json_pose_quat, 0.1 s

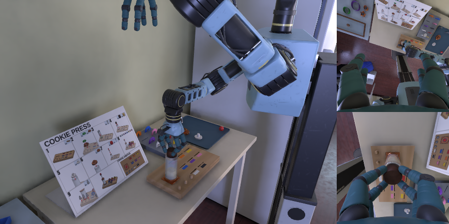R 380 63 174, 0 0 -100, 95 -31 0, 22, tips 19 -19 130, 19 19 130, -19 18 131, -19 -19 131. L 449 195 669, 0 0 -100, 0 -100 0, 112, tips 19 66 131, 19 -66 131, -19 -66 131, -19 66 131. Base. Camera 119 920 745, 28 -87 -41, -95 -32 2
{"right": {"position": [0.380, 0.063, 0.174], "rotation": [0.001, -0.808, -0.589, 0.000], "gripper": 0.022, "thumb": [0.019, -0.019, 0.130], "index": [0.019, 0.019, 0.130], "middle": [-0.019, 0.018, 0.131], "ring": [-0.019, -0.019, 0.131]}, "left": {"position": [0.449, 0.195, 0.669], "rotation": [0.001, 1.000, 0.001, -0.001], "gripper": 0.112, "thumb": [0.019, 0.066, 0.131], "index": [0.019, -0.066, 0.131], "middle": [-0.019, -0.066, 0.131], "ring": [-0.019, 0.066, 0.131]}, "base": [0.000, 0.000, 0.000]}

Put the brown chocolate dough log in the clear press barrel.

{"right": {"position": [0.380, 0.064, 0.165], "rotation": [0.001, -0.808, -0.589, -0.002], "gripper": 0.007, "thumb": [0.018, -0.012, 0.127], "index": [0.019, 0.009, 0.127], "middle": [-0.019, 0.006, 0.127], "ring": [-0.019, -0.008, 0.127]}}
